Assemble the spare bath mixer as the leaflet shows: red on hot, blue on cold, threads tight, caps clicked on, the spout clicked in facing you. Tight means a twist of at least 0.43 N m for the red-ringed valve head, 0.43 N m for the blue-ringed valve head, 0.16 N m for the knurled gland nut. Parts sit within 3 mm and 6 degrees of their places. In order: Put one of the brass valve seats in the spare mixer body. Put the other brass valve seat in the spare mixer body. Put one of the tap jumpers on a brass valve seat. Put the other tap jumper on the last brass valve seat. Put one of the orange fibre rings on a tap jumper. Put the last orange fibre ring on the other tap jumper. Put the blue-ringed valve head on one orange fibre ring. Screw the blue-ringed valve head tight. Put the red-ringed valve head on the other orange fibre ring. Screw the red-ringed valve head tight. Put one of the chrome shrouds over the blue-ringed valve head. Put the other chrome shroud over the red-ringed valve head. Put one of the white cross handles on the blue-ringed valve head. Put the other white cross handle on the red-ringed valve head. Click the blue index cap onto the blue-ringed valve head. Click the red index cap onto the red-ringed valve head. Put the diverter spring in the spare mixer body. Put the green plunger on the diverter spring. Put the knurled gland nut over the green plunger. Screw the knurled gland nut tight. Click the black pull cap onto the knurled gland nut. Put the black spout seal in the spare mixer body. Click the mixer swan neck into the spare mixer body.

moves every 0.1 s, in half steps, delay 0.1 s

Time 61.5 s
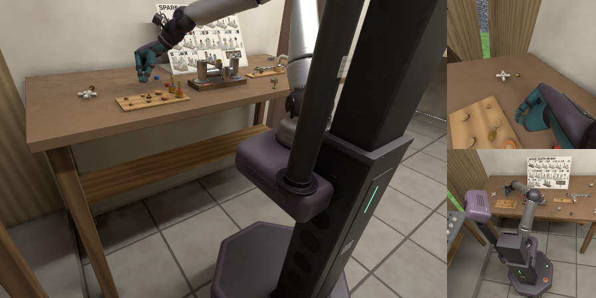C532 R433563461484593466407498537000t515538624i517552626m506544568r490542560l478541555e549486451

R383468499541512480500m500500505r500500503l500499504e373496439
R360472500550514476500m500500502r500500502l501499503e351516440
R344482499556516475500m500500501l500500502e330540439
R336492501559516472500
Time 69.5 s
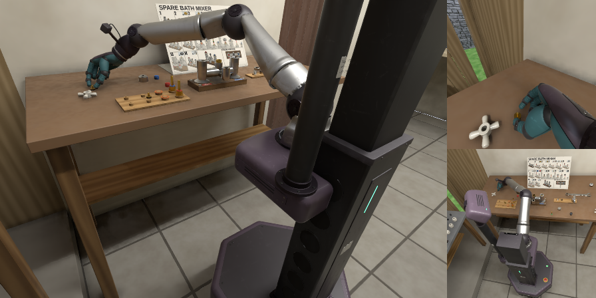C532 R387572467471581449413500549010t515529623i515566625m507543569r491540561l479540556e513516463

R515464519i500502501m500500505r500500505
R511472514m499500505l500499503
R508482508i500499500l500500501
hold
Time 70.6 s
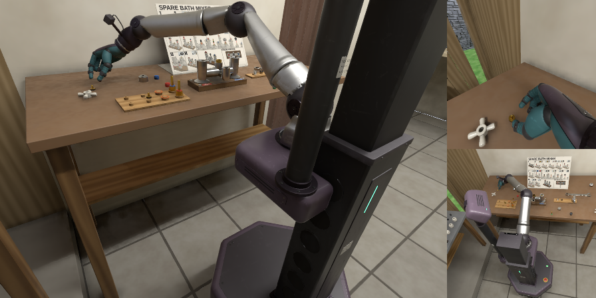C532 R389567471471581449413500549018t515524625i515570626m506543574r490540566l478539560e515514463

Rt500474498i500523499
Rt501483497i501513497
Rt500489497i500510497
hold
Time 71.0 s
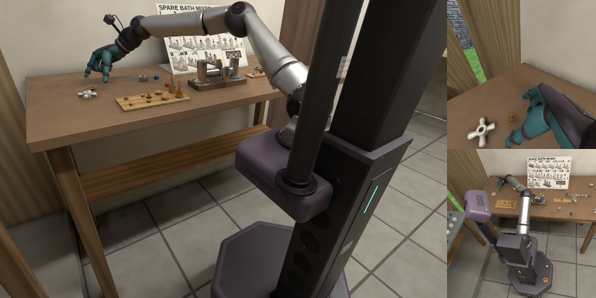C532 R389567471471581449413500549062t515493625i515597626m506543574r490540566l478539560e515514463

Ri500507498
hold
R502494500503500497500t500511501i500488501
R501488496509500496500i500488501
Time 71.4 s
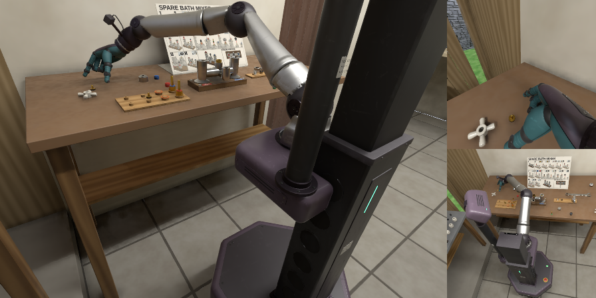C532 R389567471471581449413500549071t515488623i515605624m506543574r490540566l478539560e515514463

R498484492520500489500t500513500i500488499
R497482486531500483500t500510496i500489489
R493482479544500475500t500512490i501487483
R490484476554500469500t501513484i501489485
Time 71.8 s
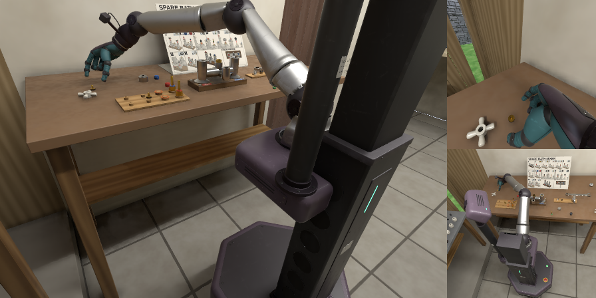C532 R389566470475586456413500549047t515503623i515587623m506543574r490540566l478539560e513511459

R490484476558500468500t501510486i501490492
R491486478557500470500t501511491i501490498
R494488483547500475500t501510497i502488500
R495494487537500481500t501512499i501489500
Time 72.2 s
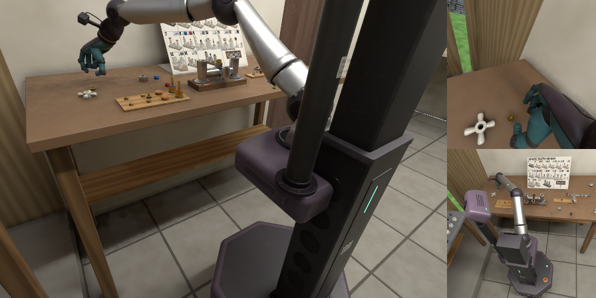C532 R388565467491598483412500548025t516517607i517572608m506543574r490540566l478539560e504504445

R498496490525500486500i501495500
Rt500506500i500496500
Rt500505500
Rt499496500i500496499m500501499r500500499l500500499
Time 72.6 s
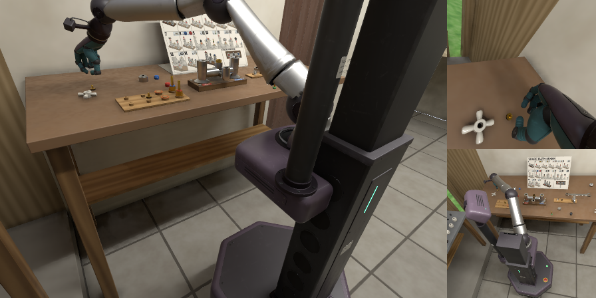C532 R387564466500600500413500548008t517530607i518563608m506543574r490540566l478539560e500503437

Rt500499500i500499500m500501500r499500500l501500500
Rt500499499i500498499
Rt501502499m500500498r500500498l500501499
R502506500t500500499i500499499m500500501r501500500l500501500
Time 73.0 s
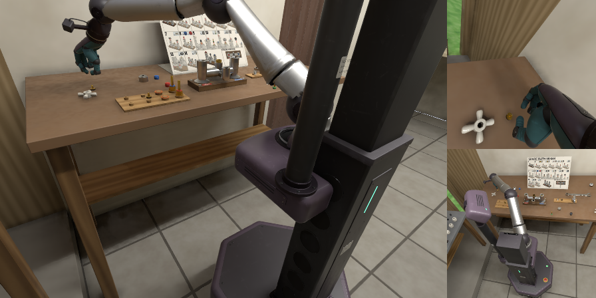C532 R387564466500600500413500548007t517530606i518561608m506544573r490540565l479539559e500503437

R502522500t500502500i500498499m500500499r500500499l500500499
R502538500t500500501i500500499m500500502r500500501l500500501
R502546500t500502500i500499500m500500499r500500499l500500499
R502544500t500501501i500502501m500500501r500500501l500500501
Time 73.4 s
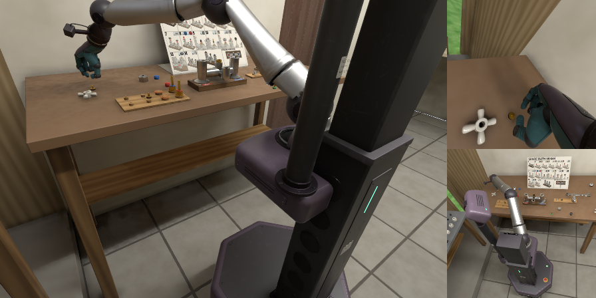C532 R387569466500600500412500548006t517531606i518560607m506543573r490540565l478539559e499504437

R504534499t500501500
R504522499t500501500
hold
hold
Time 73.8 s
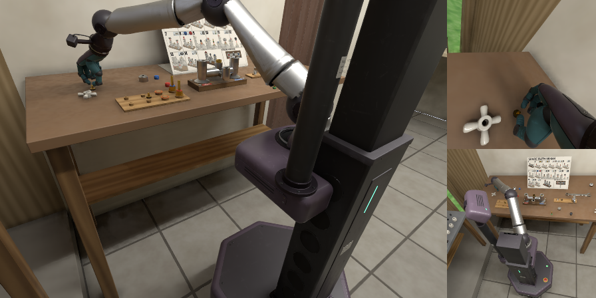C532 R387574466500600500412500548005t517532606i518562608m506543574r490540566l478539560e498505438

hold
R502498500
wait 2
Rt500505500i500495500
hold
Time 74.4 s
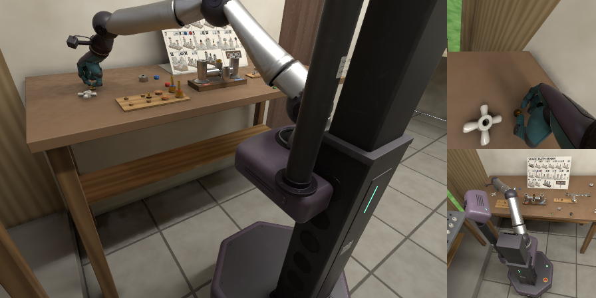C532 R387575466500600500412500548005t517533606i518562608m506543574r490540566l478539560e498505438

Ri500495500
Ri501494499
hold
Rt500496500i501495499
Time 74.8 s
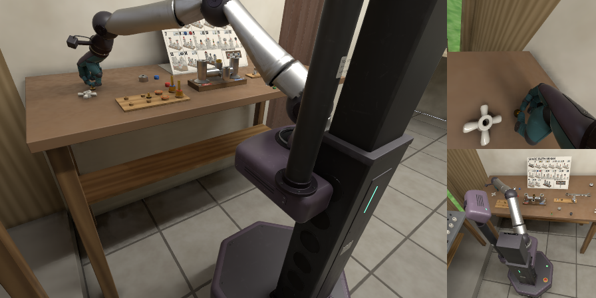C532 R387575466500600500412500548000t517537606i519555608m506543574r490540566l478539560e498505438

Rt500499499i500499499
Rt500502498i500497498m500500497r500500497l501500498
hold
Rt501503499m500500497r500500497l501500497
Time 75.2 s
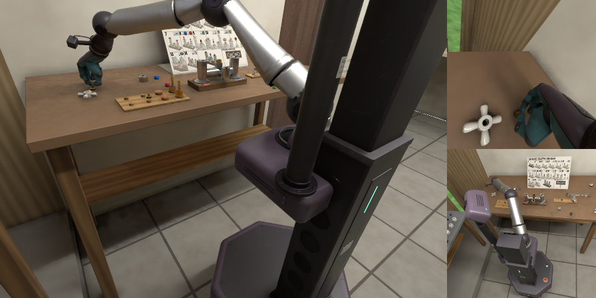C532 R387575466500600500412500548000t517536605i519553607m506543572r490540564l479539559e498505438

Rm500500497r500500497l501500497
Ri501497499m500500497r500500497
R504490499m500500497r500500497l500500498
R504480499t500503499m500500497r500500497l500500498
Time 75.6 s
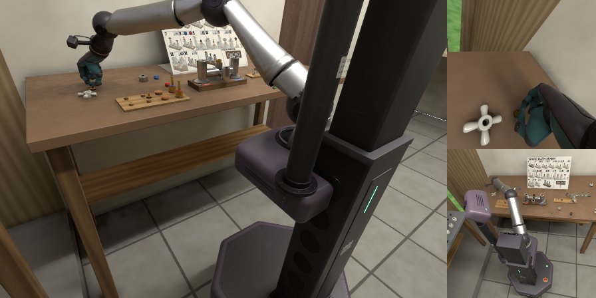C532 R387575466500600500412500548000t518537606i519553607m506543569r490540561l479539555e498505438

R511468502
R520454506500502502500t500504499m500501498r500501498l500501498
R538444512500504500500
R557438517500506500500e551454507
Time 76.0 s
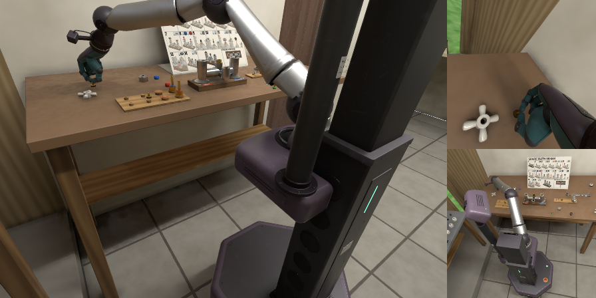C532 R389570467500600500413500549000t517537606i520553608m506544566r490540558l479540553e500503438

R580436527500508500500i500496498m500500499r499502499l500501499
R602436532500510500500
R622436539500512500500
R642440545500514500500
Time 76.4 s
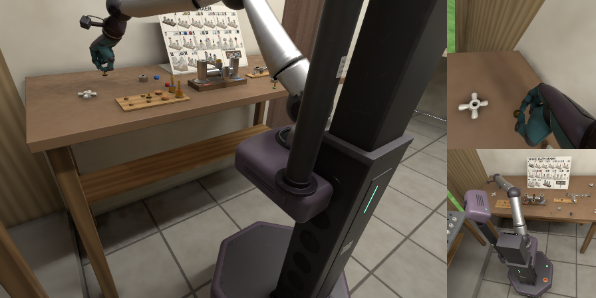C532 R401561471500600501415499553000t517537606i519553608m506544565r490542557l478541552e509494438

R656444552498516500500
R667448556500518500500
R671454557500518498500
R673458556500518498500
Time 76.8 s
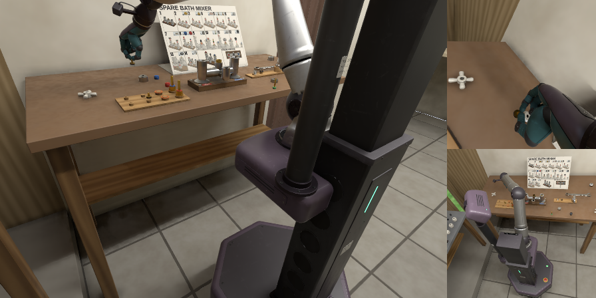C532 R425553479499600501420499560000t517537606i519553608m506544565r490542557l478541552e528482435

R675462556500518498500
R676466558500518498500
R678470557498518499500
R676472558498518499500
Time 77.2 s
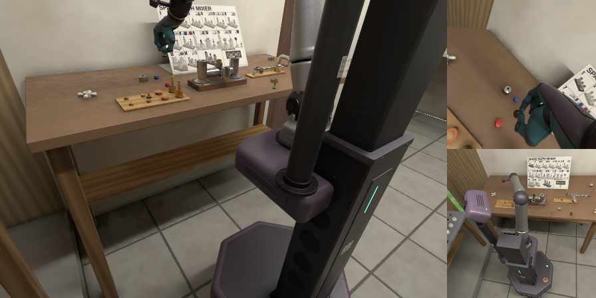C532 R452547488500600501426499568000t517537606i519553608m506544565r490542557l478541552e546473427

R676476558500518500500
R676478558500518500500
R678484557500518500500
R678488557500518500500
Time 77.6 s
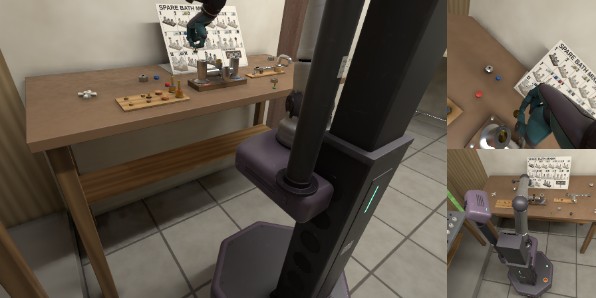C532 R480544498499600500433499575000t517537606i519553608m506544565r490542557l478541552e556470416

R667494554500518500500
R651500549500516498500
R622508539500514498500
R591514528
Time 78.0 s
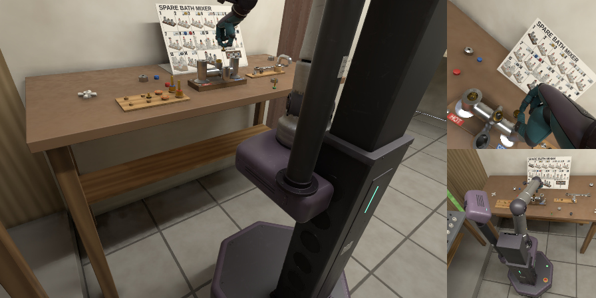C532 R508544507499600500441500581000t517537606i519553608m506544565r490542557l478541552e560469408

R557514517500506500500
R530508507
hold
hold
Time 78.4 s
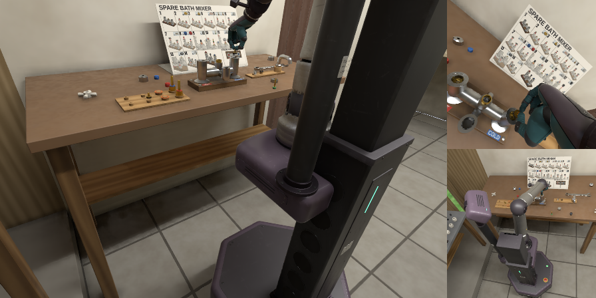C532 R515546509499600500443500582000t517537606i519553608m506544565r490542557l478541552e560469408

R502496500
hold
hold
hold
hold
R500494498
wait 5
R500498498
R500502498
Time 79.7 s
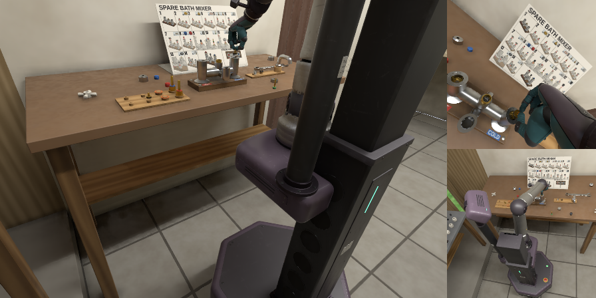C532 R515546509500600500443500582000t517537606i519553608m506544565r490542557l478541552e560469408

R500506498
R502508500
R502510500
R502510500
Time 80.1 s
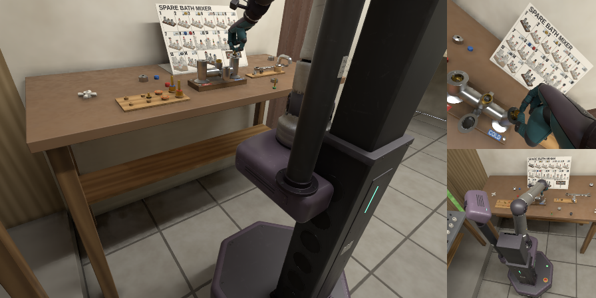C532 R514548509500600500443500582000t517537606i519553608m506544565r490542557l478541552e560469409

R501510498
R501510498
R501510498e508502506
R502508500
